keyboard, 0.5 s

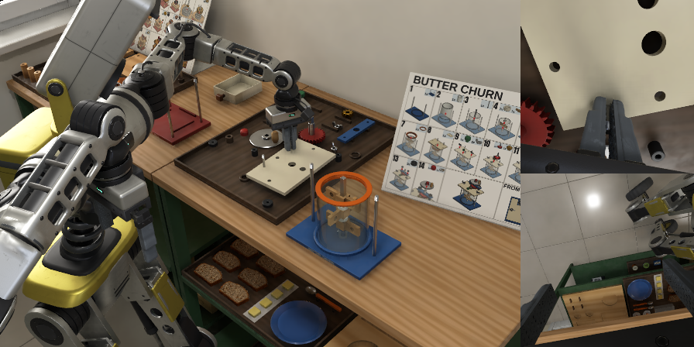R -259 638 747, 0 100 0, -71 0 70, 110. L 14 916 1413, 0 100 0, -93 0 -36, 5. Base. Camera 970, -4 58 81, 100 7 0

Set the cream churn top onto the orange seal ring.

L> a1 r41 w1 x5
